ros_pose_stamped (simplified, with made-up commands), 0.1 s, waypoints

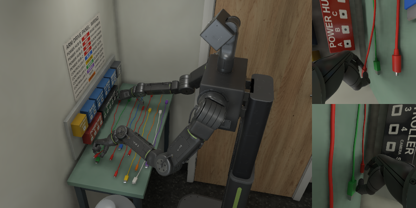R 684 -355 867, 41 -60 -69, 83 56 0, 16, tips 15 20 91, 14 61 92, 5 37 62, -8 34 56, -18 33 50. L 609 182 894, 28 67 -69, -92 38 0, 3, tips 14 -28 90, 15 -50 91, 5 -37 54, -9 -36 48, -19 -35 44. Base. Camera 20 1047 1975, 24 -76 -60, -95 -30 0
right_pose: {position: {x: 0.6839, y: -0.3549, z: 0.8671}, orientation: {x: 0.429, y: 0.812, z: -0.184, w: 0.351}}
right_gripper: {position: 0.0165}
right_thumb: {thumb_x: 0.0146, thumb_y: 0.0199, thumb_z: 0.0908}
right_index: {index_x: 0.0139, index_y: 0.0613, index_z: 0.0920}
right_middle: {middle_x: 0.0055, middle_y: 0.0366, middle_z: 0.0622}
right_ring: {ring_x: -0.0081, ring_y: 0.0336, ring_z: 0.0557}
right_little: {little_x: -0.0182, little_y: 0.0329, little_z: 0.0495}
left_pose: {position: {x: 0.6093, y: 0.1824, z: 0.8935}, orientation: {x: -0.511, y: 0.763, z: 0.220, w: 0.330}}
left_gripper: {position: 0.0028}
left_thumb: {thumb_x: 0.0142, thumb_y: -0.0280, thumb_z: 0.0903}
left_index: {index_x: 0.0151, index_y: -0.0497, index_z: 0.0915}
left_middle: {middle_x: 0.0054, middle_y: -0.0371, middle_z: 0.0540}
left_ring: {ring_x: -0.0087, ring_y: -0.0356, ring_z: 0.0481}
left_little: {little_x: -0.0186, little_y: -0.0351, little_z: 0.0438}
base: {forward: 0.0000, left: 0.0000, turn_left: 0.000}

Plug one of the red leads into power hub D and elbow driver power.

right_pose: {position: {x: 0.6615, y: -0.3571, z: 0.8938}, orientation: {x: 0.428, y: 0.811, z: -0.188, w: 0.352}}
right_gripper: {position: 0.0125}
right_thumb: {thumb_x: 0.0144, thumb_y: 0.0219, thumb_z: 0.0908}
right_index: {index_x: 0.0144, index_y: 0.0571, index_z: 0.0919}
right_middle: {middle_x: 0.0055, middle_y: 0.0366, middle_z: 0.0618}
right_ring: {ring_x: -0.0081, ring_y: 0.0335, ring_z: 0.0558}
right_little: {little_x: -0.0181, little_y: 0.0329, little_z: 0.0497}
left_pose: {position: {x: 0.6083, y: 0.1823, z: 0.8943}, orientation: {x: -0.509, y: 0.762, z: 0.224, w: 0.332}}
left_gripper: {position: 0.0000}
left_thumb: {thumb_x: 0.0147, thumb_y: -0.0326, thumb_z: 0.0879}
left_index: {index_x: 0.0154, index_y: -0.0460, index_z: 0.0897}
left_middle: {middle_x: 0.0054, middle_y: -0.0371, middle_z: 0.0541}
left_little: {little_x: -0.0184, little_y: -0.0351, little_z: 0.0439}
